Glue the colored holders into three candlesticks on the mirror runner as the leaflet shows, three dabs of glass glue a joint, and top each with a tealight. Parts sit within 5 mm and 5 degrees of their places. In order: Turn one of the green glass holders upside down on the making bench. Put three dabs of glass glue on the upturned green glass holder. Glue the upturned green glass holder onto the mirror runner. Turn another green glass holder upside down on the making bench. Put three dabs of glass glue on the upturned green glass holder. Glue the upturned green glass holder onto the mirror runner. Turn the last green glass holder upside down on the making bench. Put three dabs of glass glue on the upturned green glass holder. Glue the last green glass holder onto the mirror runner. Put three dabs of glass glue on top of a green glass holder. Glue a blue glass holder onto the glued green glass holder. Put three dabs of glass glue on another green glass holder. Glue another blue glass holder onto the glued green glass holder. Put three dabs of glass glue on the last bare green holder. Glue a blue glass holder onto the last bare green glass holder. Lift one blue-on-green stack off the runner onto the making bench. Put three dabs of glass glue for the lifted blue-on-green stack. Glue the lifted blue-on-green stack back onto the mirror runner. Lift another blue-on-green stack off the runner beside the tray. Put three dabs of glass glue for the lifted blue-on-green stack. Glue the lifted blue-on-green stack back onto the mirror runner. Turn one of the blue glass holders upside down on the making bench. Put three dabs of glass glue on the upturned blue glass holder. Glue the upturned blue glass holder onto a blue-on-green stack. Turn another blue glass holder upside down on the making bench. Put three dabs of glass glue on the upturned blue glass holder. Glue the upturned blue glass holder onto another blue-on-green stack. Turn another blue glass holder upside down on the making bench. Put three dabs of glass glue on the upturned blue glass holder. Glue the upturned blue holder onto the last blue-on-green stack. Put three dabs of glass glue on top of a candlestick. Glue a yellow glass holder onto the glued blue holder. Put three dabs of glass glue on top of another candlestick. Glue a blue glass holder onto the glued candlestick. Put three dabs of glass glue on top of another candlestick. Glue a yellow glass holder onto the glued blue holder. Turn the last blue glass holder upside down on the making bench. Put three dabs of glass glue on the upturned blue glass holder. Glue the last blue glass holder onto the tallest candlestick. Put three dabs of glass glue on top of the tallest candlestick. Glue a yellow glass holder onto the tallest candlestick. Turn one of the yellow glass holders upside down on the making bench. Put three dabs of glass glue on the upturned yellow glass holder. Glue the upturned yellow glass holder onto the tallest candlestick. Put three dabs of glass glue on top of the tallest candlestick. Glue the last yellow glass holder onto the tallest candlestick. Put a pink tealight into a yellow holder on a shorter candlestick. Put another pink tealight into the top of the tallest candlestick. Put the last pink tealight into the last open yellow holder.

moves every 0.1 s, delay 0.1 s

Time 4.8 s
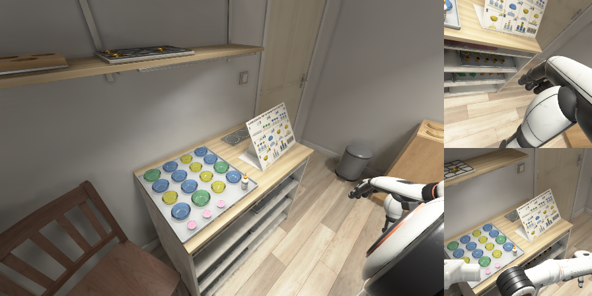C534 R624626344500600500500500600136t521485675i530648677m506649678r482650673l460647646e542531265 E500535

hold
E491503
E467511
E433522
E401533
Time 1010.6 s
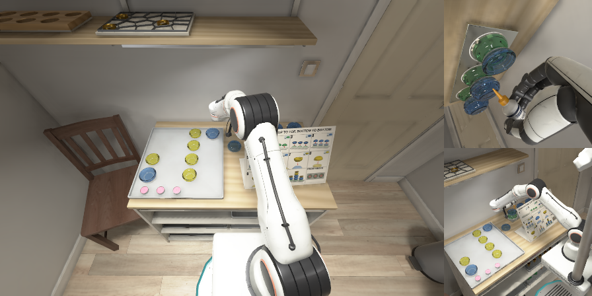C549 R560659447599512503490560580028t522540677i534589678m509590678r485559584l470557576e521568340 E500550

R525499506511503506500
R517504503508502504500
R510509502504501502500
R504514500502500501500
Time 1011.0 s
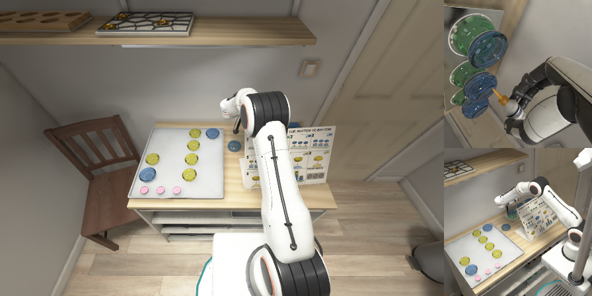C549 R570660450598521499491545589028t522540677i534589678m509589678r485559584l470557576e526567340 E500550

R502516498
R500516497
R499514498
R499511498
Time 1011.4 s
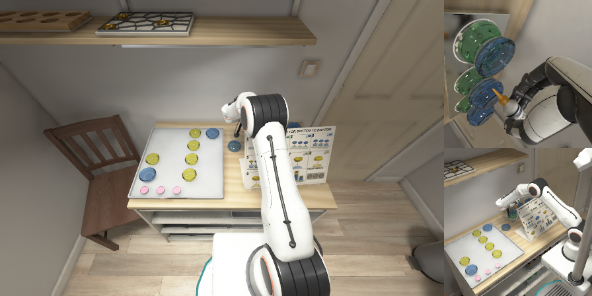C549 R571667450598522499491543590028t522540677i534589678m509589678r485559584l470557576e527570342 E500550

R499509497
R499505498
R499501498
hold
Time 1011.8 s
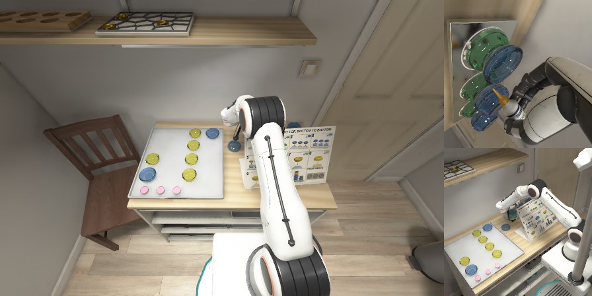C549 R570671449598522499491543590028t522540677i534589678m509589678r485559584l470557576e526573344 E500550

R500499499
hold
hold
Rt499507499
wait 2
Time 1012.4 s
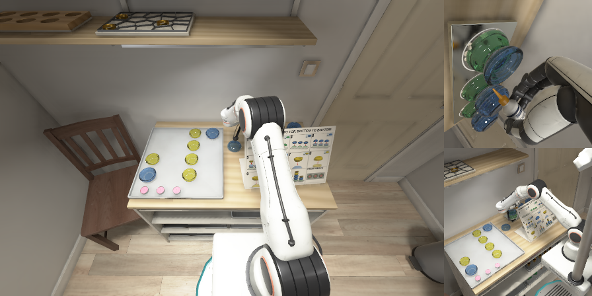C549 R570671449598522499491543590028t522540677i534589678m509589678r485559584l470557576e526573344 E500550

R500498498
hold
hold
hold
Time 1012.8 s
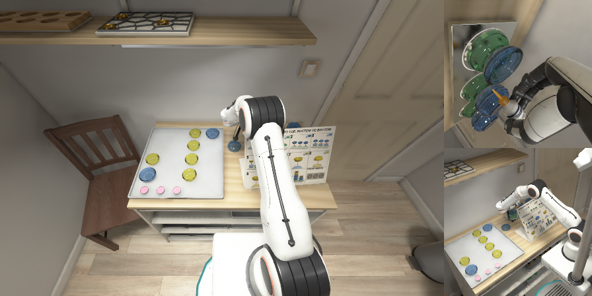C549 R570671449598522499491543590028t522540677i534589678m509590678r485559584l470557576e526572343 E500550

Rt500509498
Rt500513497i499495499m499494498r500501499l500501499
Rt501515496i499494498m499493497r500501497l500501498
Rl500501497
Rr500501497l500501498
hold
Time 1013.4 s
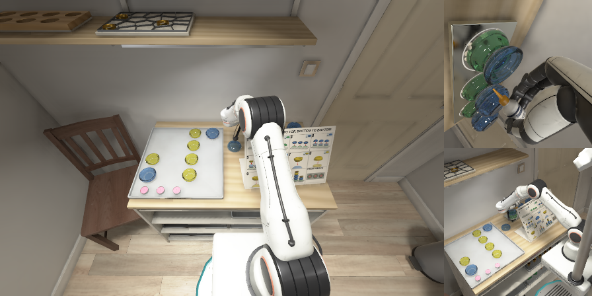C549 R570671449598522499491543590026t522541677i533589678m509590678r486560582l469558574e526572343 E500550

hold
R500501499
R498502500
R497503500
